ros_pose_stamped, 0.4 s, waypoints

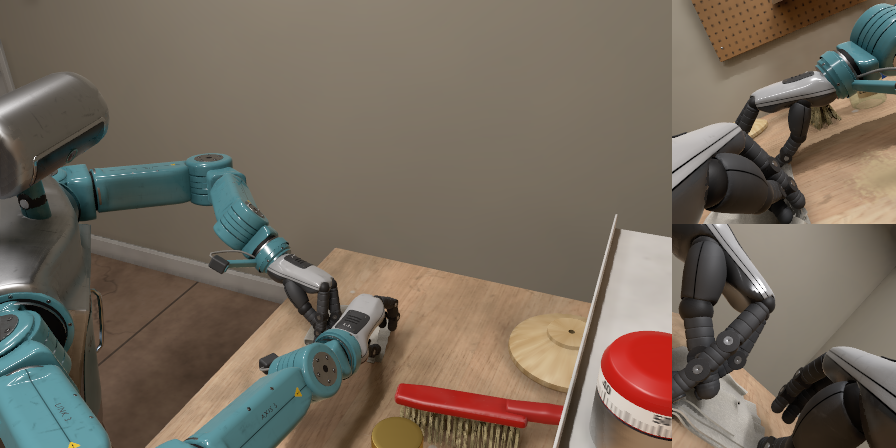R 602 -221 29, 49 39 -78, 60 49 63, 25, tips 15 27 124, 21 67 125, 4 67 126. L 522 -180 18, 2 -49 -87, -78 54 -32, 0, tips 12 -63 118, 21 -44 123, 5 -40 121. Camera 330 -939 642, 25 84 -48, 95 -31 -5
right_pose: {position: {x: 0.6024, y: -0.2207, z: 0.0289}, orientation: {x: 0.405, y: 0.851, z: 0.299, w: 0.146}}
right_gripper: {position: 0.0247}
right_thumb: {thumb_x: 0.0150, thumb_y: 0.0271, thumb_z: 0.1243}
right_index: {index_x: 0.0210, index_y: 0.0666, index_z: 0.1249}
right_middle: {middle_x: 0.0044, middle_y: 0.0670, middle_z: 0.1256}
left_pose: {position: {x: 0.5216, y: -0.1803, z: 0.0183}, orientation: {x: 0.423, y: -0.871, z: 0.230, w: 0.099}}
left_gripper: {position: 0.0000}
left_thumb: {thumb_x: 0.0123, thumb_y: -0.0627, thumb_z: 0.1176}
left_index: {index_x: 0.0211, index_y: -0.0438, index_z: 0.1231}
left_middle: {middle_x: 0.0046, middle_y: -0.0398, middle_z: 0.1206}

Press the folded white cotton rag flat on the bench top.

right_pose: {position: {x: 0.5965, y: -0.2372, z: 0.0358}, orientation: {x: 0.405, y: 0.852, z: 0.299, w: 0.147}}
right_gripper: {position: 0.0252}
right_thumb: {thumb_x: 0.0148, thumb_y: 0.0267, thumb_z: 0.1246}
right_index: {index_x: 0.0214, index_y: 0.0662, index_z: 0.1254}
right_middle: {middle_x: 0.0045, middle_y: 0.0672, middle_z: 0.1257}
left_pose: {position: {x: 0.5215, y: -0.1804, z: 0.0154}, orientation: {x: 0.424, y: -0.871, z: 0.229, w: 0.100}}
left_thumb: {thumb_x: 0.0195, thumb_y: -0.0805, thumb_z: 0.1064}
left_index: {index_x: 0.0178, index_y: -0.0233, index_z: 0.1112}
left_middle: {middle_x: 0.0056, middle_y: -0.0352, middle_z: 0.1183}
